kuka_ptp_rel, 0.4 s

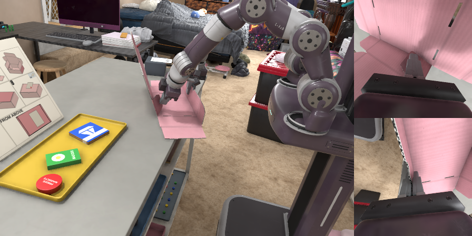R joints -17 25 28 86 -15 36 93, 489 -89 844, 13 -12 -98, 89 44 7, 7. L joints -4 26 29 88 63 22 -26, 557 80 850, 39 -36 -85, -34 80 -50, 0. Torso joints 611. Base. Camera 287 980 1283, 20 -86 -47, -96 -27 10

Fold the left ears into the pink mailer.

R: GRIP(0.0)
L: PTP_REL {A1 0.14, A2 -0.32, A3 0.72, A4 -0.37, A5 1.19, A6 0.01, A7 -0.96}
